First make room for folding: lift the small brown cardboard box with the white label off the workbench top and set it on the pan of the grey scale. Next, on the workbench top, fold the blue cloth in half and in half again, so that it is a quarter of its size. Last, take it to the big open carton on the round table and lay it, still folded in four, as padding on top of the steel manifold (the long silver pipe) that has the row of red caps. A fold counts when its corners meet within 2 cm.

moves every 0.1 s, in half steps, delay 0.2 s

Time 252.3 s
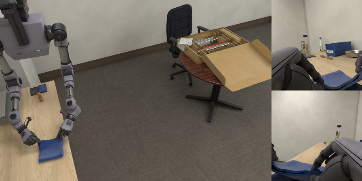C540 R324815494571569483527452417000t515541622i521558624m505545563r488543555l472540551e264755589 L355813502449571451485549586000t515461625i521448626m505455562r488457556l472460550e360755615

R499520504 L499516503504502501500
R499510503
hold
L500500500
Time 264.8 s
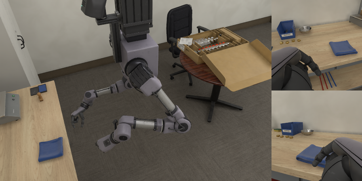C540 R386806520504575434410474465025t515518625i523573626m505544574r489540566l473538560e482755577 L444773455484587547590494542025t515481624i523426626m505457574r489460566l473462559e555735456

R459502478503500495500 L406540529503510508500
R467504475503500495500 L414540526503510508500
R463502478503498497500 L409540526503508509500
R462500479503498497500 L408540526503508509500
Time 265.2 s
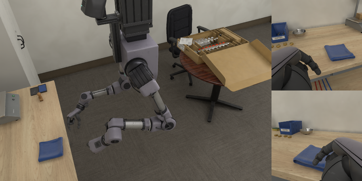C540 R380807516506576435409477464029t515516625i523577626m505544574r489540566l473538560e474755573 L427781459482585550593498538029t515484624i523423626m505457574r489460566l473462559e535749473

R462502479503500495500 L409540526503508508500
R463504476 L409542526501508508500
R461502477503500495500 L409542526501506508500
R463504478 L411540525501506508500
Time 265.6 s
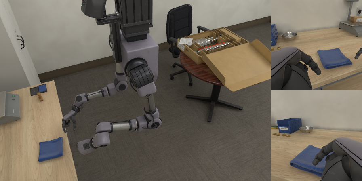C540 R372807512509577436409480463030t515516625i523577626m505544574r489540566l473538560e465754569 L409789465480582553595503531030t515484624i523423626m505457574r489460566l473462559e515755481

R462504479503500495500 L408542526503508509500
R462510481 L409542526503508509500
R465514482501500497500 L411542525503506508500
R468522485501500497500 L413544524501506508500
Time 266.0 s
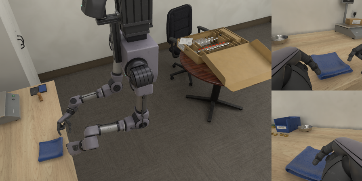C540 R364808507512577437409484463030t515516625i523577626m505544574r489540566l473538560e456753565 L390798471478580556596508526030t515484624i523423626m505457574r489460566l473462559e497755483

R470526487 L414550520501506508500
R473532490502500499500 L423564509502504506500
R479534494 L439570499501502504500
R488534496 L465560495
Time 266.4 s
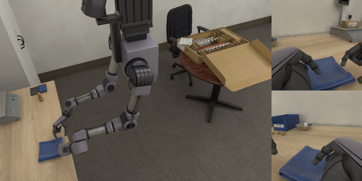C540 R357812504513577438408486463030t515516625i523577626m505544574r489540566l473538560e446750563 L372807476477578558597513521030t515484624i523423626m505457574r489460566l473462559e479752480

R496530499 L488540496
R503518501 L503522495
L503510497
hold
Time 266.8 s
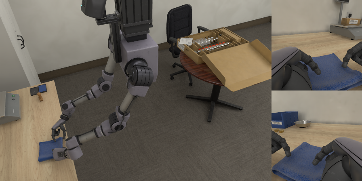C540 R355819503513577438408486463030t515516625i523577626m505544574r489540566l473538560e438747563 L363819476476577559597515520030t515484624i523423626m505457574r489460566l473462559e465747473

hold
R500502500 L500502500499500498500
R499506498501500496500 L499504498501500496500
R497510499502500493500 L497508499502500493500
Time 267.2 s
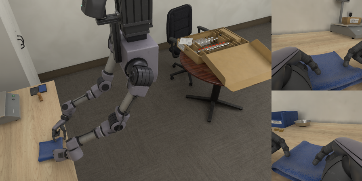C540 R355820503513578438408486463030t515516625i523577626m505544574r489540566l473538560e438747563 L363820476476577559597514520030t515484624i523423626m505457574r489460566l473462559e465747473

R496510499503500491500 L495510497503500491500
R496510499503500491500 L497510499503500491500
R498512501 L500510500
R500512500 L502512499
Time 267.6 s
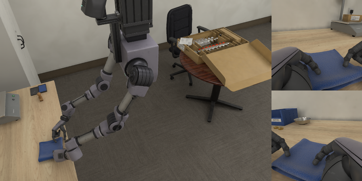C540 R355821503517578439408490463030t515516625i523577626m505544574r489540566l473538560e435745562 L363821476480577560597510520030t515484624i523423626m505457574r489460566l473462559e462745472

R503512501 L500512500
R499508498 L500510500
R500508500 L500508500
R500508500i500500499 L500508500
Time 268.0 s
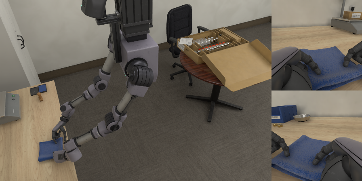C540 R354824503518578440408493463030t515516625i523578626m505544574r489540566l473538560e432744562 L363824476482577561598507520030t515484624i523423626m505457574r489460566l473462559e460744471

R500510500 L500508500
R500500500 L500500500
Rt499501499
hold
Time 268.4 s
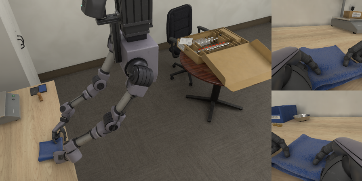C540 R354825503518577439408493463031t516515625i523577625m505544574r489540566l473538560e429743561 L363825476481577561598508520030t515485624i523423626m505457574r489460566l473462559e458743470

hold
hold
Ri500500501
hold
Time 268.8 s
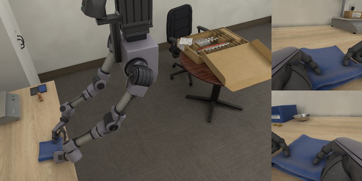C540 R354825503518578440408493462030t515516624i523578625m505544574r489540566l473538560e430743561 L363825476481577561598508520030t515485624i523423626m505457574r489460566l473462559e458743470

R502502499501500497500 L501502502501500496500i500500499
R501506497502500493500 L499504503502500493500
R501506496 L497506503
R501506496i500499500 L499506503501500497500
hold
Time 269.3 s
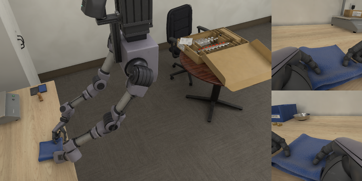C540 R354825503520577440407495463030t515516624i523578626m505544574r489540566l473538560e429743561 L363825476483577561598505520030t515485624i523422625m505457574r489460566l473462559e457742470

L503504503i500499501
Rt499500501i500501500
hold
Rt499501501i500499500 Lt500499500i500500501
Rt500504500i500496500 Lt500496500i500504500
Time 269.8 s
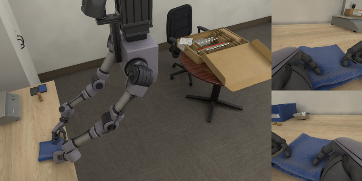C540 R354825502520577440407495463029t515515624i523576626m505544574r489540566l473538560e428742561 L362825476484577561598504521030t515484624i523423625m505457574r489460566l473462559e456741470

R506506500t500505500i500495500 Lt500495500i500505500
Rt500506499 Li500505500
Rt499505500i499495500 Lt500496500i500505500
R507504502t499505500i499495500 Lt500496500i500505500
Ri500494500 Li499506500
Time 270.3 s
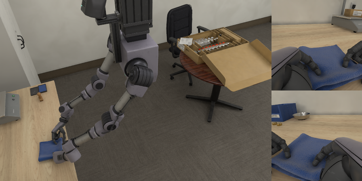C540 R354825502520577440407495463024t516519625i523574626m505544574r489540566l473538560e428742561 L362825476483577561598505521024t515480624i523425626m505457574r489460566l473462559e456741470

Rt500505500i499494500 Lt499496500i499506500
R504506501t500505500i499493500 Lt499496500i499507499
R506508500t500505500i499492500 Lt500496500i500508499
Rt500505500i499491499 Lt500496500
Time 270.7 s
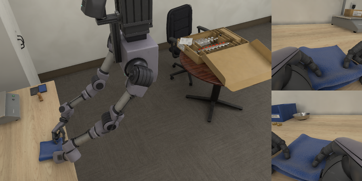C540 R354825502520577440407495463018t515524625i523571626m505544574r489540566l473538560e429742561 L362825476483577561598505521019t515476624i523429626m505457574r489460566l473462559e456741470

Rt500505500i499490499 L505506503t500496500i499506500
Rt500505500i500496499 Lt500496500i499506500
Rt500505500 L506508504t500496500i499507500
Rt500506500 Lt500496500i499508499
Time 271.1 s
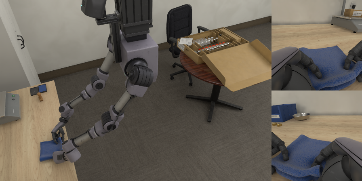C540 R353825502520577440407495463010t515530625i522566627m505544574r489540566l473538560e428742561 L362825476483577561598505521012t515472624i522433626m505457574r489460566l473462559e456741470

Rt500506499 L508508504t500496500i500504499
R509510501t500507499 Lt500496500
Rt500506499 Lt500495500
R507508502 Lt500495500
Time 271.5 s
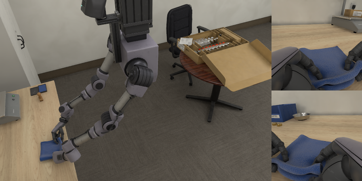C540 R354825502520577440407495463005t515535625i522566626m505544574r489540566l473538560e428742561 L361825476483577561598505521006t515468625i522437627m505457574r489460566l473462559e455741470

Rt500505500 Lt500494499
Rt500505500 Lt500494499
Rt500507499 Lt500494499
Rt500507499
